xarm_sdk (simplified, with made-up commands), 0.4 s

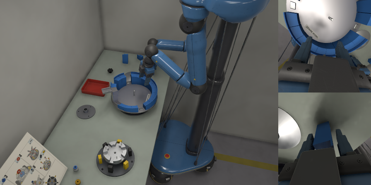R 317 -180 51, 0 0 -100, -75 -66 0, 56. L 304 159 218, 16 -4 -99, 64 -76 14, 62. Base. Camera 84 1276 1159, 16 -72 -68, -97 -23 2
right.set_servo_cartesian([317.1, -179.6, 50.9, 179.9, -0.1, -48.9])
right.set_gripper_position(504)
left.set_servo_cartesian([303.6, 158.8, 218.1, 171.9, -5.5, 40.9])
left.set_gripper_position(557)
base.move(0.0, 0.0, 0.0)

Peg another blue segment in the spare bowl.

right.set_servo_cartesian([317.1, -179.6, 51.4, 179.9, -0.1, -48.9])
right.set_gripper_position(1)
left.set_servo_cartesian([303.8, 158.8, 218.1, 171.9, -5.5, 40.8])
base.move(0.0, 0.1, 0.0)
